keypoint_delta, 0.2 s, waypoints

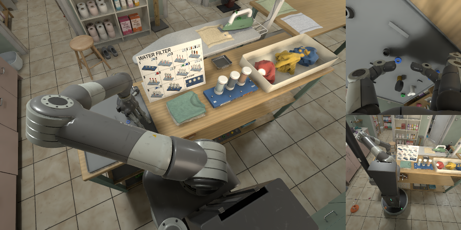R -248 838 473, -5 100 -8, 83 -1 -56, 34, tips 0 -30 158, 30 117 164, 0 27 160, -30 125 156. Base. Head -26 60. Camera 895, 0 87 50, 100 0 0

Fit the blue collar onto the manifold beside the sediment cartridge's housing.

R479512492501499495497500505t500500500i500504496m500500500r500500500 B500500500
